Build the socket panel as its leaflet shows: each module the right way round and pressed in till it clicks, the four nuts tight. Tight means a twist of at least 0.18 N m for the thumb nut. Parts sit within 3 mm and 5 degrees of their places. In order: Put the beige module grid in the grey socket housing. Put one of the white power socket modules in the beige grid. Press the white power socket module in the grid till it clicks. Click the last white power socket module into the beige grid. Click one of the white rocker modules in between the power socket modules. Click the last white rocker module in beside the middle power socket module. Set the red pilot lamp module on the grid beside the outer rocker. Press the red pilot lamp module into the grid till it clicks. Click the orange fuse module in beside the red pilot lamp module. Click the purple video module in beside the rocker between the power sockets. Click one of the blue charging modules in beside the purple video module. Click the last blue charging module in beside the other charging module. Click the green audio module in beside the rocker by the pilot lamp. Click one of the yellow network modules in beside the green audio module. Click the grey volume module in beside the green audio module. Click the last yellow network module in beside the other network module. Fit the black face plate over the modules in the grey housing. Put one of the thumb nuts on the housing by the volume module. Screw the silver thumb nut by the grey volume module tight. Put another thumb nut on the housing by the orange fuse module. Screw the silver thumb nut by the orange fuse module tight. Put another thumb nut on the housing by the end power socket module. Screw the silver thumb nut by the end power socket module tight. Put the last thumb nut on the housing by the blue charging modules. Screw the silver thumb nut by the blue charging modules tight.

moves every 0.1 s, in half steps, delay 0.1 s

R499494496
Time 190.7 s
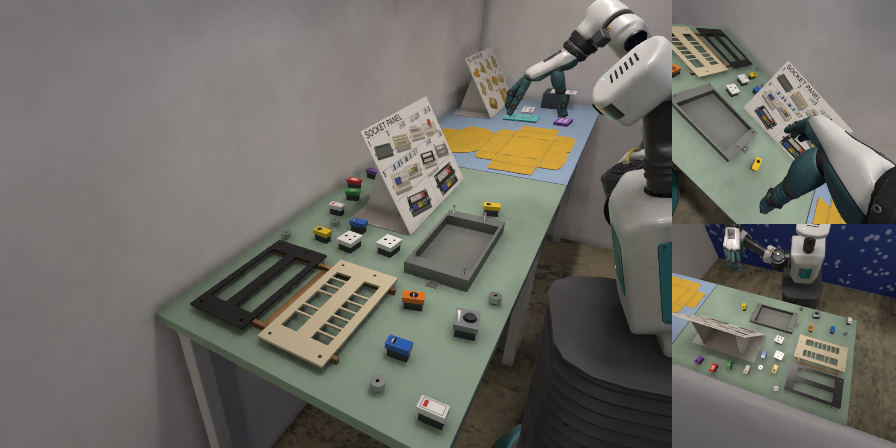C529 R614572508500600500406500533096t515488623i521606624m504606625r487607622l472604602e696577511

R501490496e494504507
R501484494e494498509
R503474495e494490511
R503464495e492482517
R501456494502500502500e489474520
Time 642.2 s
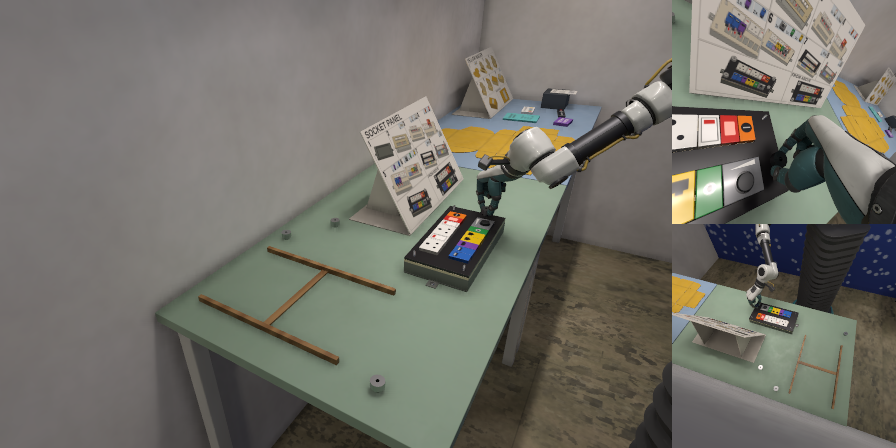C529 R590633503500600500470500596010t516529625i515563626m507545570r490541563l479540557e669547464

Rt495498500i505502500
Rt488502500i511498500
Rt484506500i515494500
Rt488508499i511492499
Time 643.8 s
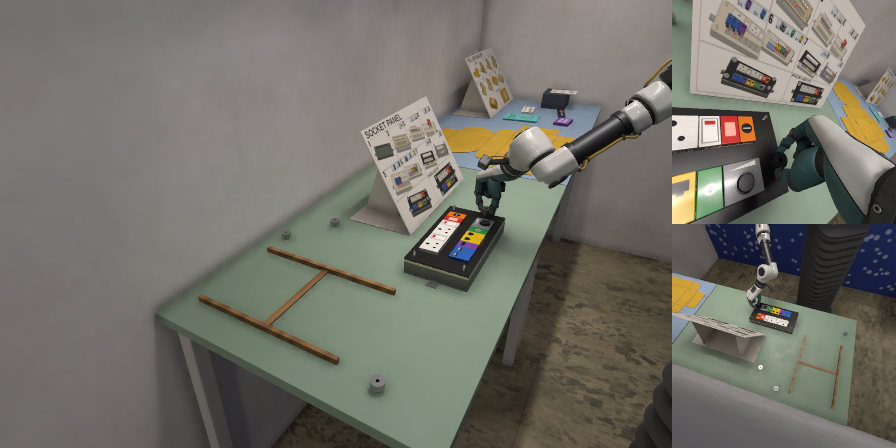C529 R590633503499600500470500596009t510529625i519562626m507545570r490541563l479540557e669547464

Rt504500499i497501499
Rt502497500i498504500
Rt502496500i499505500
Rt498497500i503503500
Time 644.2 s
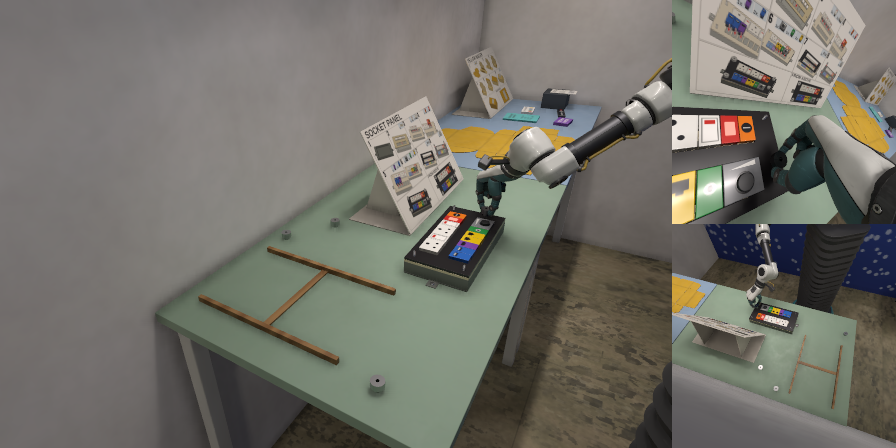C529 R590633503499600500470500596013t515527624i515564625m507545570r490541563l479540557e669547464

Rt491500500i509500500
Rt485505500i514495500
Rt485508500i513493500
Rt493509499i507492499
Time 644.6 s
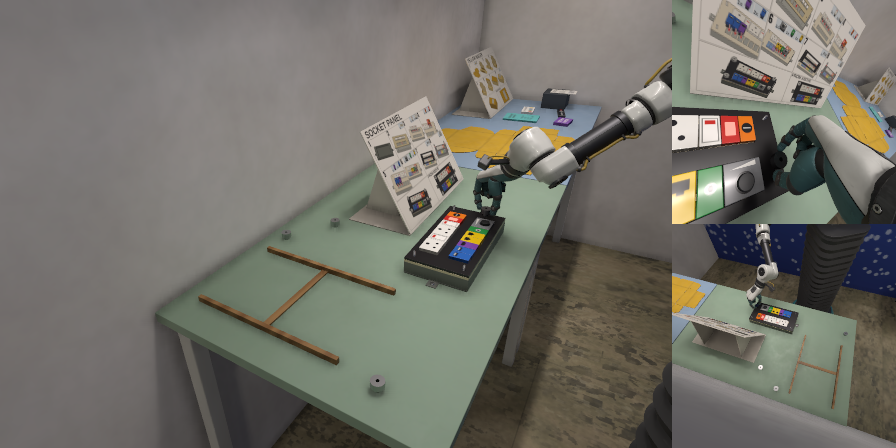C529 R590633503499600500470500596015t507526625i524566626m507545570r490541563l479540557e669547464

Rt502510499i499490498
Rt509512499i494488497
Rt510511499i493488497
Rt511507499i494491497
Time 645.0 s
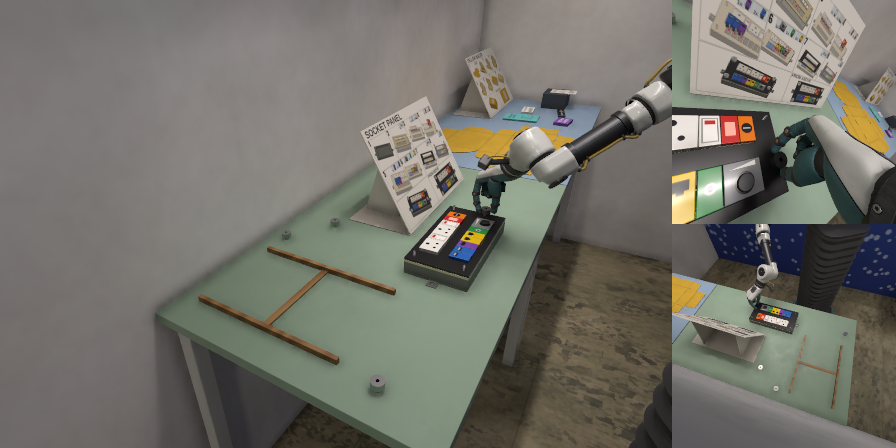C529 R590633503500600500470500596001t502535624i530557625m507545570r490541563l479540557e669547464

Ri494491497
Rt511507498i493491496
Rt512508498i493491496
Rt513509497i493491495
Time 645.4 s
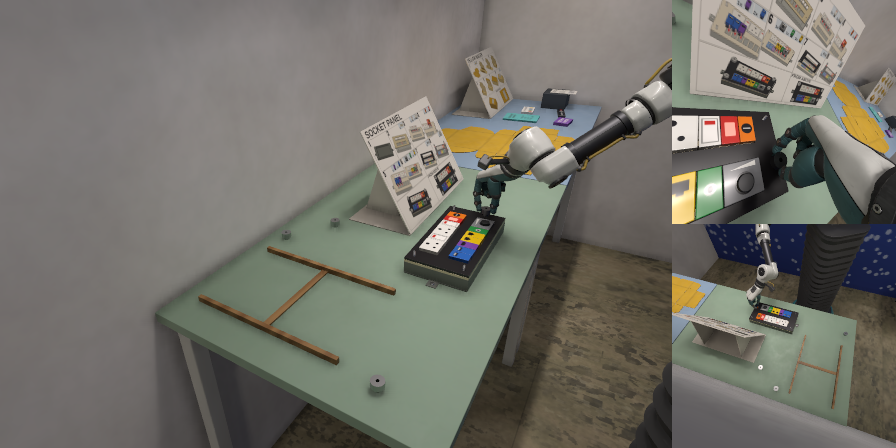C529 R590633503499600500470500596004t504533624i527558626m507545570r490541563l479540557e669547464

Rt513511497i494490496
Rt512512496i495489495
Rt510513496i497488496
Rt508514496
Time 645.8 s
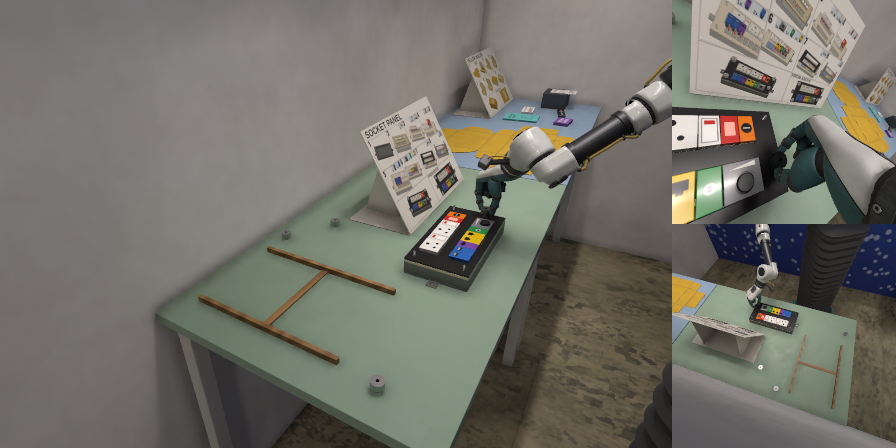C529 R590633504500600500470500596010t511529625i518563626m507545570r490541563l479540557e669547464

Rt503498500i499502500
Rt502495500i499505500
Rt500496500i501504500
Rt494498500i506501500
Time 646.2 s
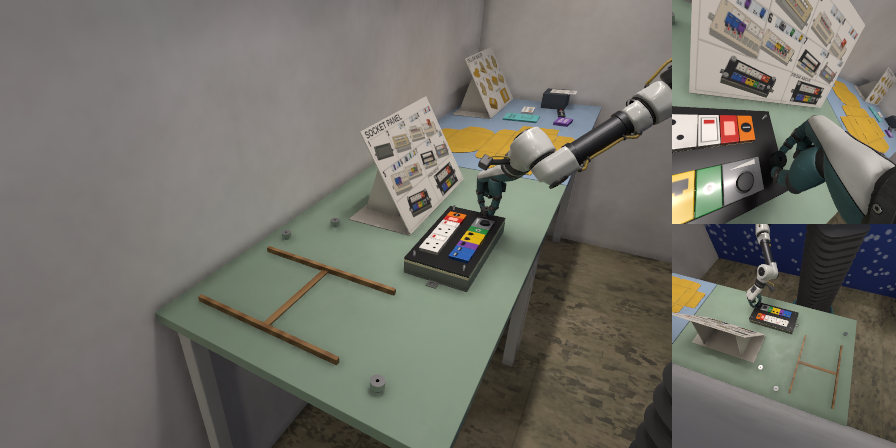C529 R590633503499600500470500596014t515526624i515565626m507545570r490541563l479540557e669547464

Rt487503500i512497500
Rt484507500i514493500
Rt489508500i510492500
Rt498510500i502491499
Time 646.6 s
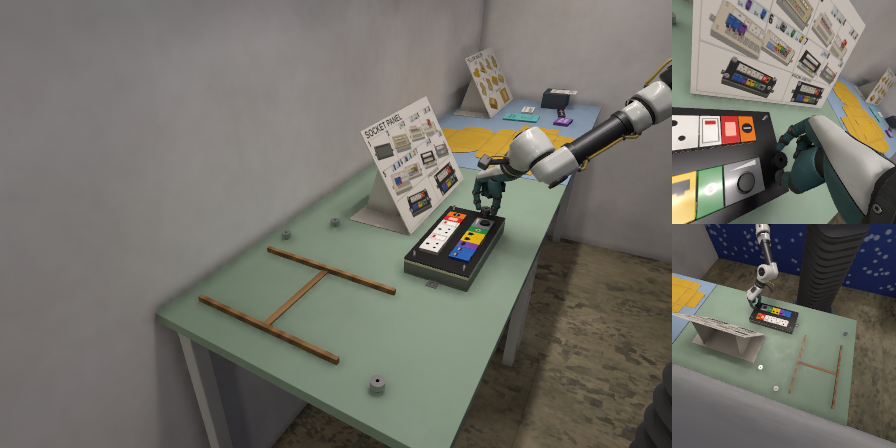C529 R590633503499600500470500596013t504527625i527564626m507545570r490541563l479540557e669547464

Rt507512499i495489497
Rt511513498i493488496
Rt511507499i494490497
Rt511506499i494491497
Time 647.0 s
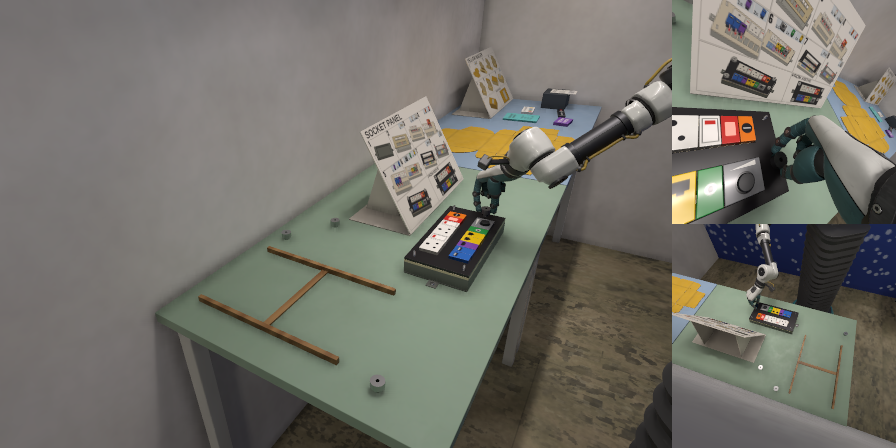C529 R590633503499600500470500596001t501535624i529557625m507545570r490541563l479540557e669547464

Rt511507498i494491496
Rt511508498i494491496
Rt511509497i493490495
Rt511510497
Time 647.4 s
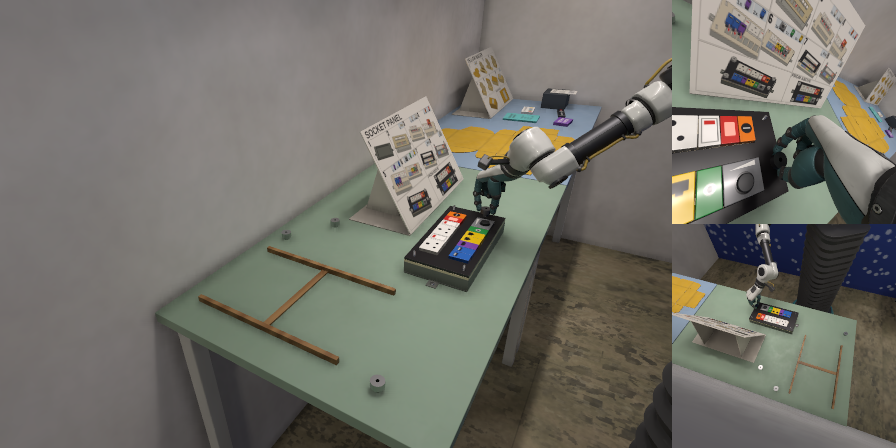C529 R590633504499600500470500596005t506532625i526560626m507545570r490541563l479540557e669547464

Rt511511496i494489495
Rt510512496i496488496
hold
Rt502499500i498501500
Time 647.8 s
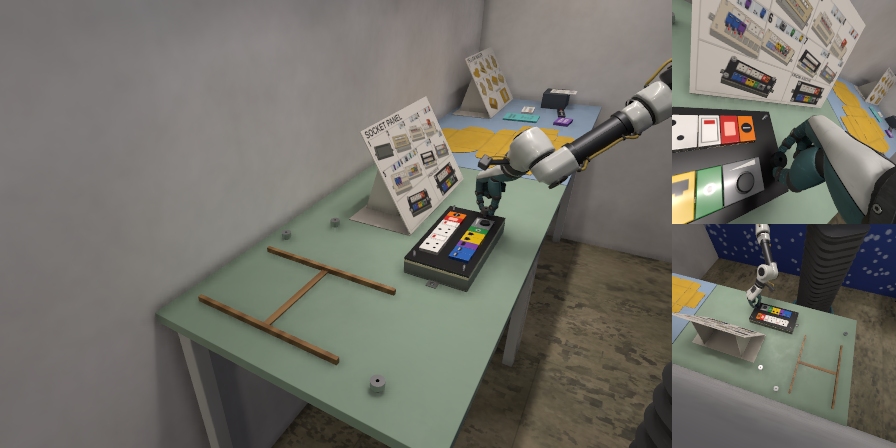C529 R590633504500600500470500596009t514529625i517562625m507545570r490541563l479540557e669547464

Rt501496500i499504500
Rt500495500i499505500
Rt496497500i504503500
Rt489501500i510499500
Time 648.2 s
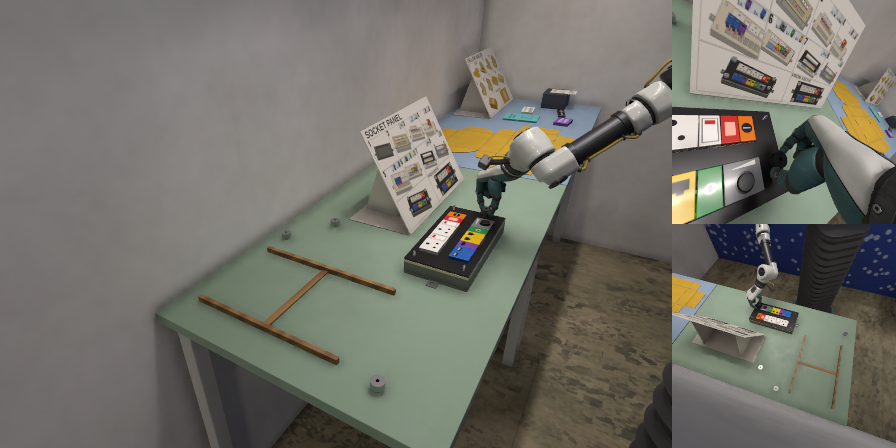C529 R590633503499600500470500596015t516526625i515566625m507545570r490541563l479540557e669547464

Rt485505500i515495500
Rt486508500i512493500
Rt494509499i505492499
Rt504511499i498489498
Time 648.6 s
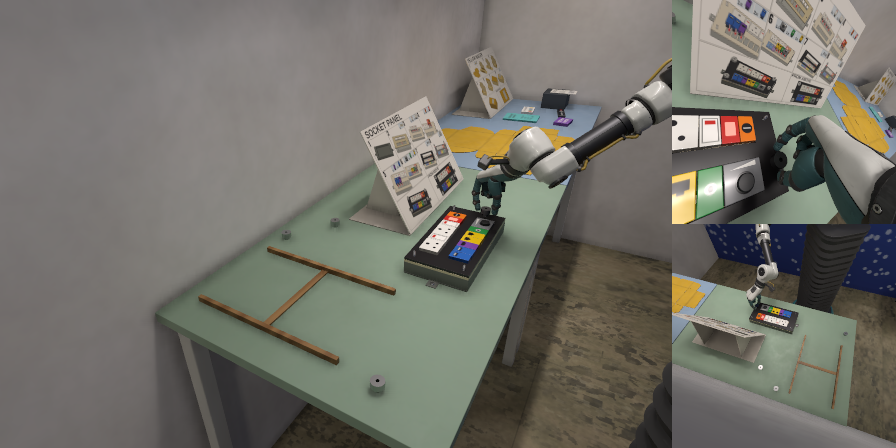C529 R590633503499600500470500596010t501528625i529563626m507545570r490541563l479540557e669547464

Rt510513498i493487496
Rt512507499i494490497
hold
Ri495491497
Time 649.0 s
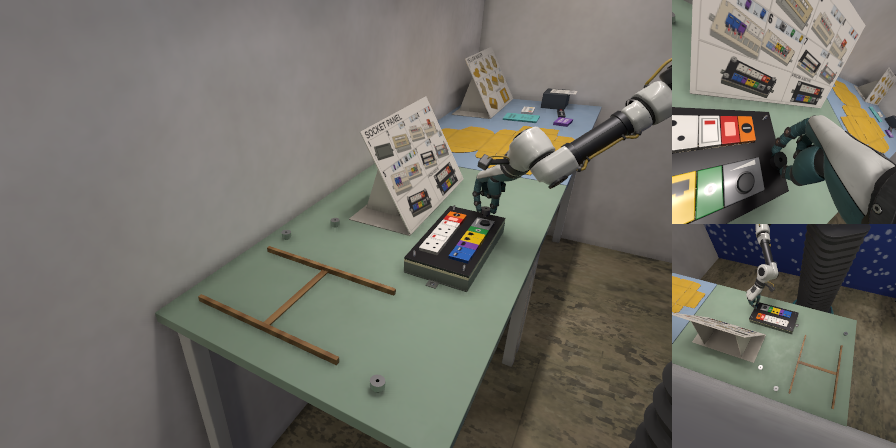C529 R590633503499600500470500596001t502535624i528557625m507545570r490541563l479540557e669547464

Rt511507498i494491496
Rt512508498i493491496
Rt513509497i493491495
Ri493490496
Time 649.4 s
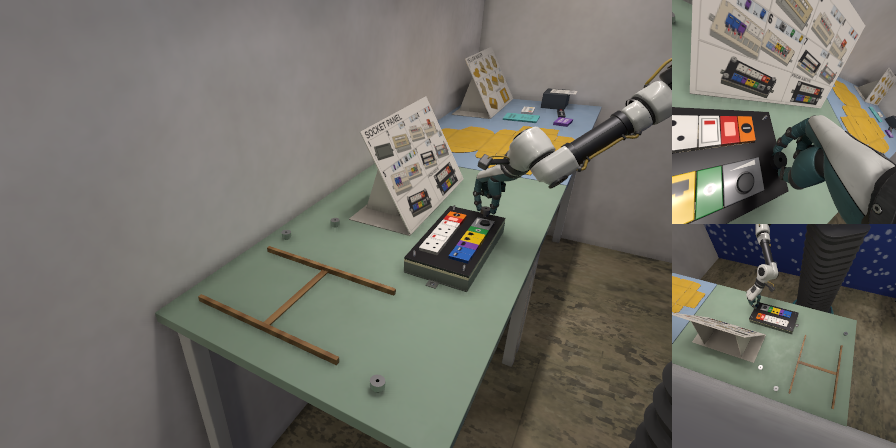C529 R590633503499600500470500596005t505532624i525559626m507545570r490541563l479540557e669547464

Rt512512496i494489496
hold
Rt505500500i497500500
Rt503498500i499503500
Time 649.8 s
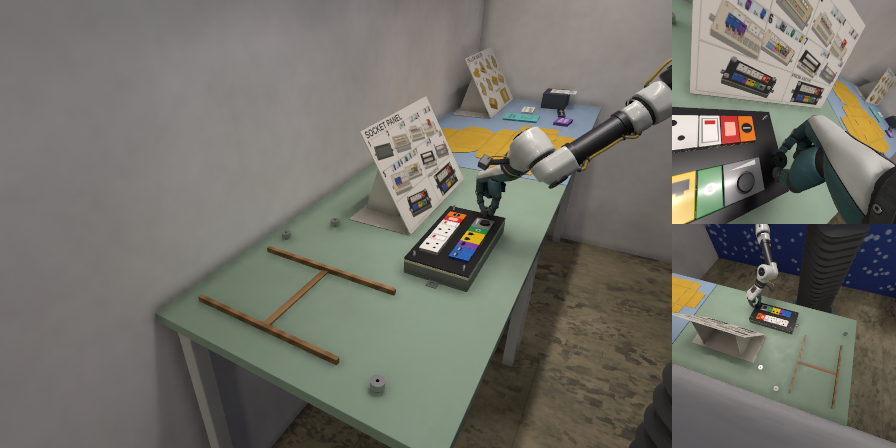C529 R590633503499600500470500596010t513528625i516563626m507545570r490541563l479540557e669547464

Rt502496500i499505500
Rt499497499i501503499
Rt492499500i507501500
Rt486504500i513496500
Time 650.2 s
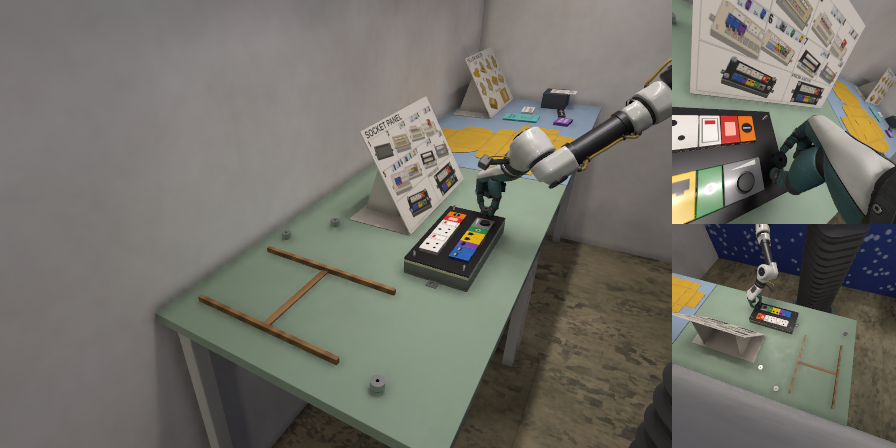C529 R590633503499600500470500596016t516525624i515567625m507545570r490541563l479540557e669547464

Rt485508500i515493500
Rt491509500i509492500
Rt501510500i501491499
Rt508512499i494488497
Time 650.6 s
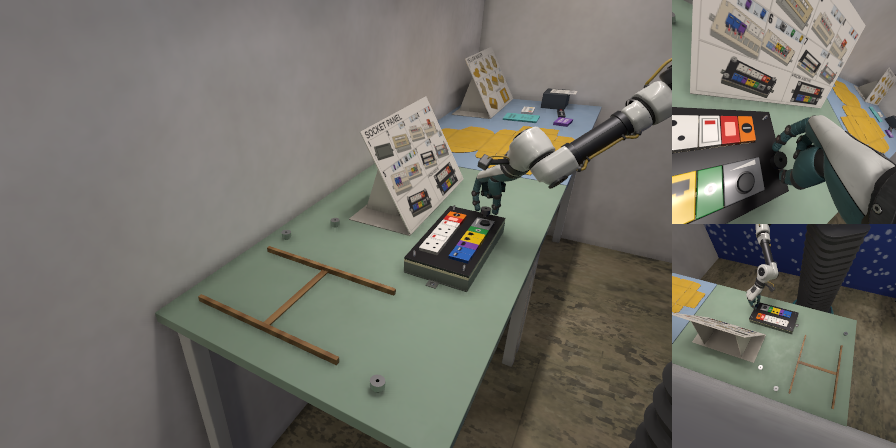C529 R590633503499600500470500596007t499530625i531561626m507545570r490541563l479540557e669547464

Rt510512498i492487496
Rt511507499i494490497
Rt511507499i494491496
Rt512507499i494491496
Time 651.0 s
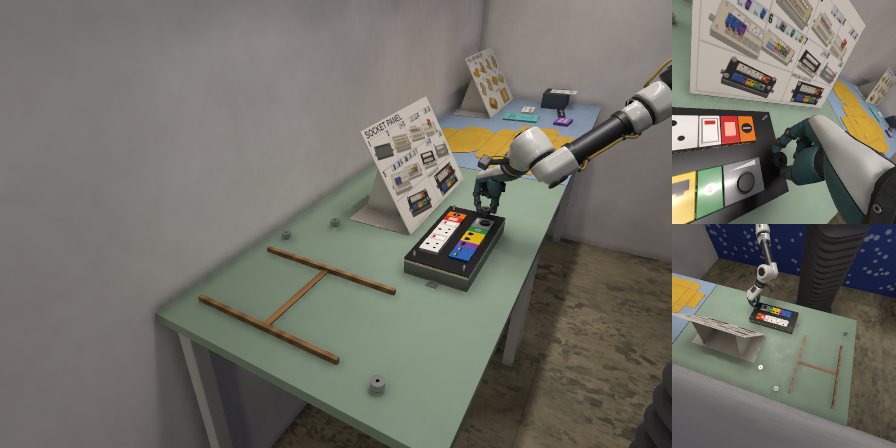C529 R590633503499600500470500596002t502534624i528558626m507545570r490541563l479540557e669547464

Rt512508498i493491496
Rt513509497i494490496
Rt513510496i494489495
Rt512512496i495488495
